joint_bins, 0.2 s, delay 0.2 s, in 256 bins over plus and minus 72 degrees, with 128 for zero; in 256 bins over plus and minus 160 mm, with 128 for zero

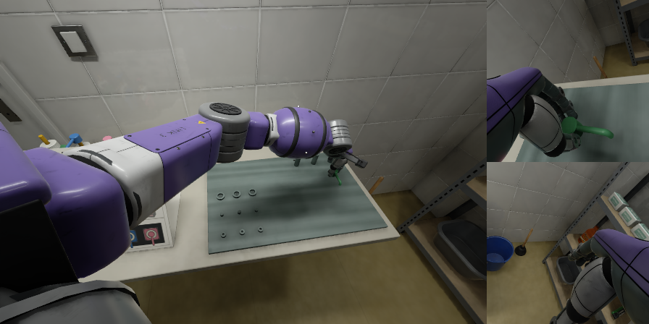R joints 95 84 -39 109 -96 89 -157, 439 -400 408, 0 0 -100, 100 0 0, 96, tips 15 -12 123, 21 106 124, 4 106 125, -13 107 122. L joints 93 17 -91 58 51 -47 48, 671 65 67, 0 0 -100, -99 14 0, 17, tips 14 -28 124, 23 -61 125, 6 -61 125, -10 -43 56. Torso joints 469. Base. Head 37 46. Camera 134 48 559, 56 42 -72, 60 -80 0

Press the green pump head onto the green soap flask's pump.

128 128 128 127 128 128 127 255 128 128 128 128 128 128 128 128 128 128 128 128 128 127 128 127 128 128 127 7 128 127 128 128 129 128 128 128 128 128 128 128 128 103 143 128 128 128
